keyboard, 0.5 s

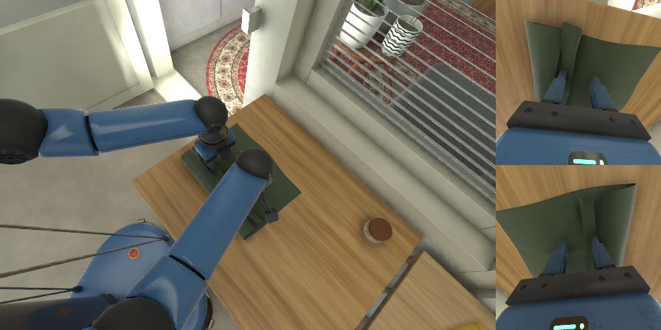R 67 658 218, 6 100 5, -76 8 -64, 46. L -25 652 330, 6 100 4, 76 -7 65, 46. Base. Camera 679, 9 90 43, 100 -9 0

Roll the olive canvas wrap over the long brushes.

R> d1 L> d1 r1 x1
